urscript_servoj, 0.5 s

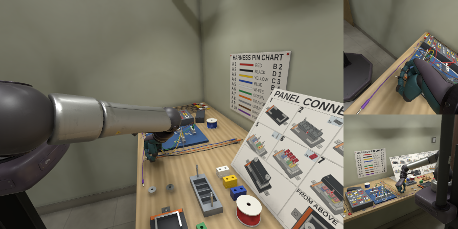R joints 48 81 68 93 -40 66 -75, 446 56 20, -22 -6 -97, -26 97 0, 0, tips 18 39 104, 20 56 106, 7 45 62, -11 43 55, -22 42 50. Torso joints 663. Base. Camera 482 -495 405, 13 93 -35, 98 -18 -12
servoj([0.8315, 1.4214, 1.1893, 1.6267, -0.6954, 1.1578, -1.3174])
rq_move(255)
set_thumb([0.018, 0.039, 0.104])
set_index([0.020, 0.056, 0.106])
set_middle([0.007, 0.045, 0.062])
set_ring([-0.011, 0.043, 0.055])
set_little([-0.022, 0.042, 0.050])
set_torso([0.663])
set_base([0.000, 0.000, 0.0000])

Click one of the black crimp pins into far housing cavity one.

servoj([0.9189, 1.2899, 1.2266, 1.6995, -0.7120, 1.1387, -1.2273])
set_thumb([0.018, 0.043, 0.102])
set_index([0.021, 0.050, 0.102])
set_middle([0.007, 0.046, 0.062])
set_little([-0.022, 0.043, 0.050])
set_base([0.000, 0.000, -0.0003])
